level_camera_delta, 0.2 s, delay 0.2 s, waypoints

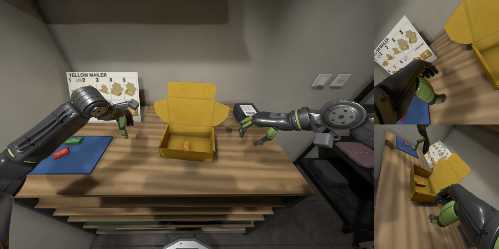R 227 331 316, -21 97 14, -78 -25 58, 40, tips 15 19 124, 21 73 126, 4 74 126, -12 75 122, -28 76 109. L -255 363 400, 0 100 0, 12 0 -99, 62, tips 15 -8 124, 21 -85 125, 4 -85 125, -13 -86 122, -27 -88 109. Base. Head 0 40. Camera 502, 0 64 77, 100 0 0

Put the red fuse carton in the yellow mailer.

R500500500500500500501t500500500i500500500m500499500r500500500l500500500 L380500490500477501499t500500500i500500500m500500500r500501500l500500500 B500500500 E503501
